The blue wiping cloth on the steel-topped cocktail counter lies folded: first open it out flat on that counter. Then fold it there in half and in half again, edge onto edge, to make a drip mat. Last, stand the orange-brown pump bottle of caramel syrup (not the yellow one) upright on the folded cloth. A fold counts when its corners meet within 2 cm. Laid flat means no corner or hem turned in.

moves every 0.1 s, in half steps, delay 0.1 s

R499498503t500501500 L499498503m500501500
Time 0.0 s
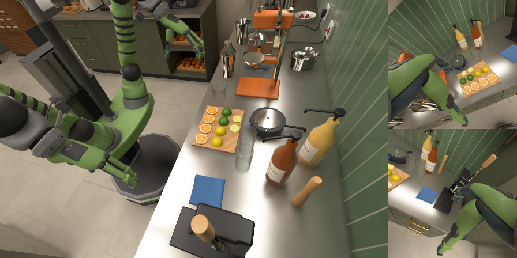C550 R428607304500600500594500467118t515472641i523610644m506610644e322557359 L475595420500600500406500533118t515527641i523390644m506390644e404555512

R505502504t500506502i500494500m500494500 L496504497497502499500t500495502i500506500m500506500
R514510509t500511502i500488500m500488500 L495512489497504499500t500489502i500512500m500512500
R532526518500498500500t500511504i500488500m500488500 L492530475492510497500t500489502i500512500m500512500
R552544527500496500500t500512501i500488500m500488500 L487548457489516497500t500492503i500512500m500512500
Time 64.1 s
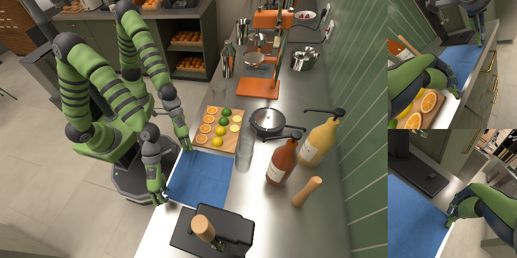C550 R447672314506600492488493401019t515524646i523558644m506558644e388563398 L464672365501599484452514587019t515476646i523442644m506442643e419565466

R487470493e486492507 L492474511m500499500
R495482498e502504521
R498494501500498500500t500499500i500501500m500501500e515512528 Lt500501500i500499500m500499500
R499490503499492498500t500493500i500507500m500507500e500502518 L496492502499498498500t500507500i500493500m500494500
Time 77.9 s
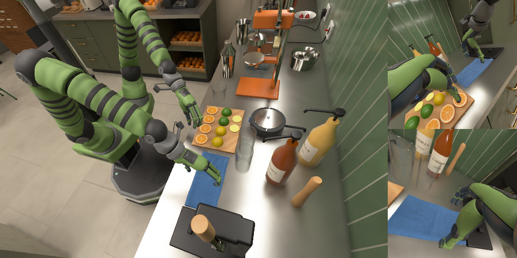C550 R484658324508600496586492450099t515484643i523598644m506598644e378560368 L476649379510593464436534569035t515484646i523434643m506434643e414557489

R509518509502536504500
R510520511502542504500
R510522511502544504500
R510520511504544503500
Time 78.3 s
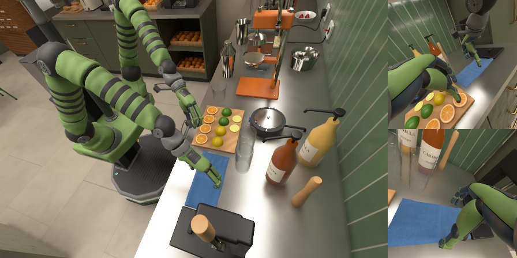C550 R486662325504600497571494430099t515484643i523598644m506598644e389563384 L476649380510593464436534569035t515484646i523434643m506434643e414557489

R509522509504544503500
R509522509502544504500
R509524509502544504500
R509522509501536502500
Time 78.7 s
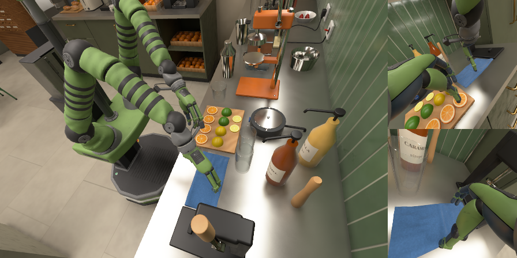C550 R488667327502600498551497414099t515484643i523598644m506598644e399570395 L476649380510593464436534569035t515484646i523434643m506434643e414557489

R505522504501526502500
R502522504
R498522501
R498520501500502500500
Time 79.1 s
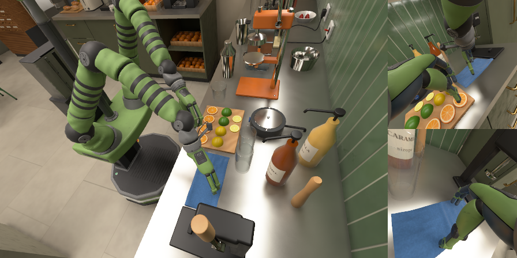C550 R488670328501600498541498409099t515484643i523598644m506598644e403573400 L476649380510593464436534569035t515484646i523434643m506434643e414557489

R497520499
R498518501
R498514501500498500500
R495508503500492500500
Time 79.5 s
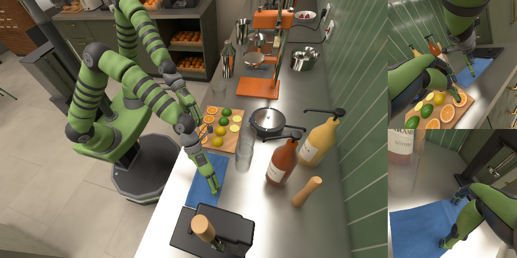C550 R489674327501600498540498408099t515483643i523598644m506598644e406575400 L476649380510593464436534569035t515484646i523434643m506434643e414557489

R489504505500486500500
R484504508500476500500
R480504513500470500500
R476504515499464498500
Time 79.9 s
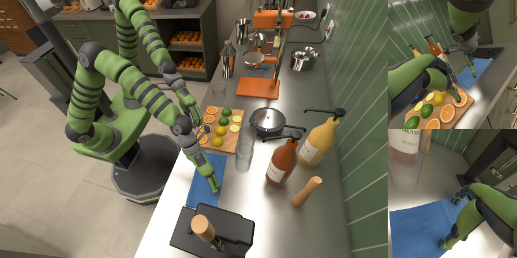C550 R487674328501600499550499414100t516483643i523598644m506598643e402572396 L476649380510593464436534569035t515484646i523434643m506434643e414557489

R473504514499462498500t499501500
R473504514499460498500
R472504512498460501500
R473504514498460501500t498500500
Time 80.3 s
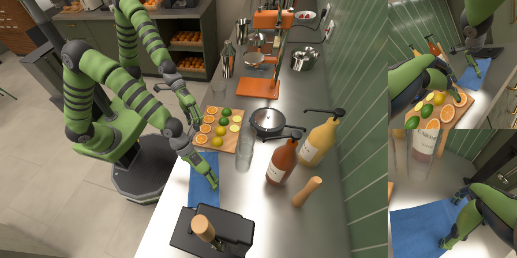C550 R483674331501600499568498427099t516484643i523598644m506598643e394566388 L476649380510593464436534569035t515484646i523434643m506434643e414557489

R475504513500462500500
R480504510500462500500
R486504507499460498500
R491504505500460500500
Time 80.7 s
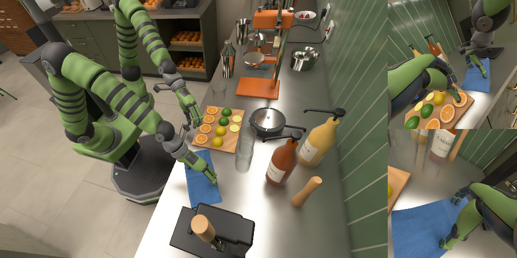C550 R480674332501600499582499443099t515484643i523598644m506598643e387562377 L476649380510593464436534569035t515484646i523434643m506434643e414558489

R494504501499462498500t499500499m500500501
R495504498499474498500
Ri501499500
R497504504500494500500t499501500
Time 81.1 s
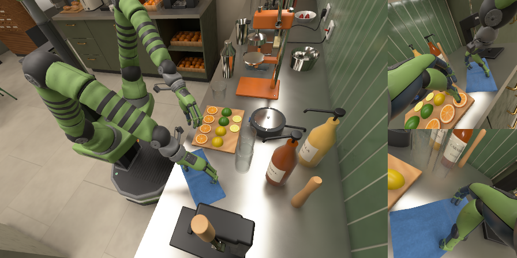C550 R480674332502600499591498458100t515483642i523598644m506598644e382562367 L476649379510593464436534569035t515484646i523434643m506434643e414558489

hold
Rt499501501m501500500
R496504502500496500500
R496504502500486500500
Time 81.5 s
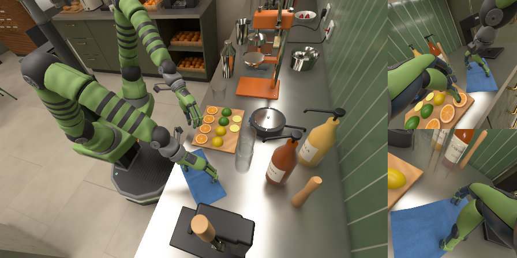C550 R480674333502600499591498459099t514484642i524598644m506598644e382562366 L476649380510593464436534569035t515484646i523434643m506434643e414558489

R496506500500474500500
R496506500500466500500i499500500
R496504500500462500500t500501500
R496504500500460500500
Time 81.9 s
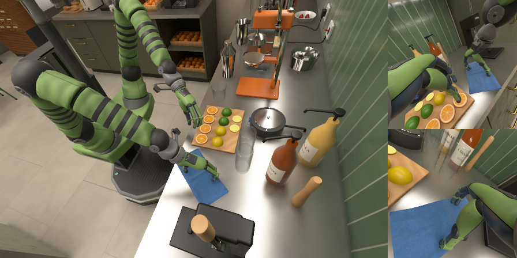C550 R480674333501600499597499474099t515484643i523598644m506598644e378564355 L476649380510593464436534569035t515484646i523434643m506434643e414558489

R497504499500460500500
R498504501500460500500
R496504502502460499500i500501500
R496504502502460499500i501501500
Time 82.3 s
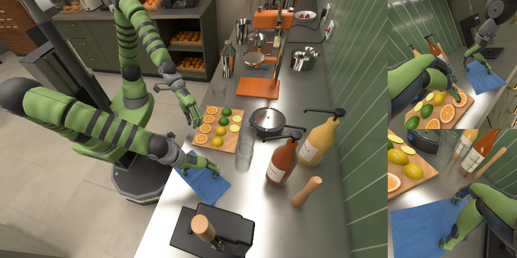C550 R480674332501600499600499496098t515484643i523598644m506598644e374568342 L476649379510593464436534569035t515484646i523434643m506434643e414558489

R496504502502460499500t499500501m500501501
R498504501500460500500
R498504501500460500500
R498504501500462500500t499501500
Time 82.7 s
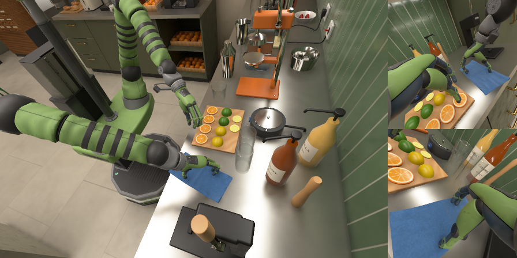C550 R480674332501600500599499516100t515483643i523598644m506598644e372571335 L476649379510593464436534569035t515484646i523434643m506434643e414558489

R496504502502462499500t499500500i500499500
R496504502502468499500t500504501i500496501m500499500
R496504502502474499500t500508502i499494501m500497500
R498500501500484500500
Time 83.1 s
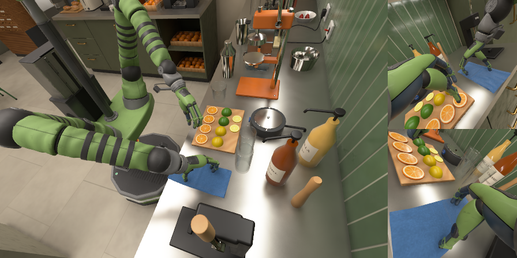C550 R480674333502600501593498537097t516484643i523595644m506597644e371577326 L476649379510593464436534569035t515484646i523434643m506434643e414558489

R498494501
R498484501t499504500
R496472502t500505500i500497500m500497500 L498498501
R489464501503500496500t500508500i500494499m500495499 L493502495
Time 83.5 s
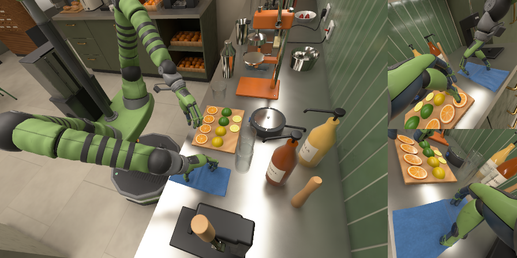C550 R480673332501600501591499540089t515490645i522593645m506596644e371578326 L476649379510593464436534569035t515484646i523434643m506434643e414558489

R477462498504502494500t500513501i500492499m500494499 L486508485499502498500
R452466493509508486500t500496500i501500500m500498500 L472518463501502497500
R427472490512512480500t500499499i501497500m500495501 L458528445504504495500
R409478486515514477500t500502498i500492500m500490500e395470509 L449532432504504495500
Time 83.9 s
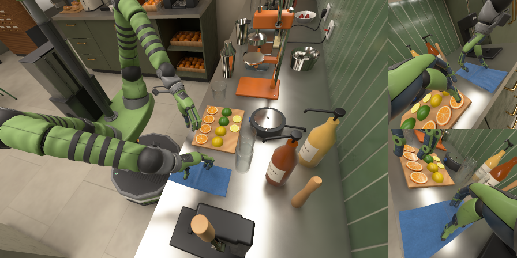C550 R475667332506600503592493538080t515494647i523587644m506590643e365575327 L474651376511593464437534569035t515484646i523434643m506434643e414558486

R407482485515514477500i500488500m500488500e399470518 L446534431504504495500
R410484488516514478500i500488500m500488500e410468531 L449532432504502494500
R413486488516514478500t500507501i500488500m500488500e423468542 L450532433504502494500
R416488489515512481500t500511502i500494500m500488500e440464553 L452530437504502494500
